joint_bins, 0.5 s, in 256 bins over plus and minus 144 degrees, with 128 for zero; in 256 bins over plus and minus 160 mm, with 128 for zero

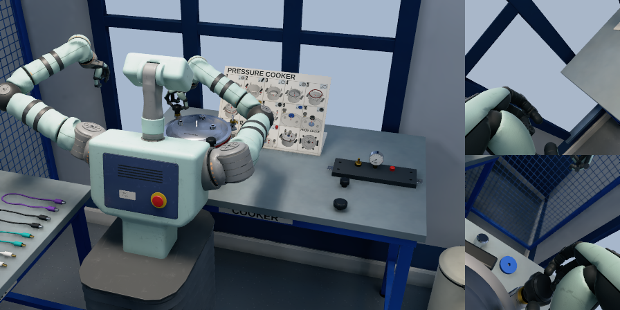R joints 95 24 -46 85 108 -94 32, 506 107 1034, 0 0 -100, 30 95 0, 24, tips 13 14 90, 14 65 91, 5 37 62. L joints 90 110 -51 115 124 -88 59, 464 377 1116, 0 0 -100, -100 0 0, 18, tips 14 -18 91, 14 -60 92, 5 -37 63. Torso joints 180. Base. Camera -1154 -606 1924, 82 25 -52, 28 -96 -1

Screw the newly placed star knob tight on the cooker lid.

136 115 133 94 162 98 82 55 128 131 128 128 124 128 128 128 128 128 128 128 128 128 128 128 55 128 128 128 128 128 128 128 128 128 128 128 128 128
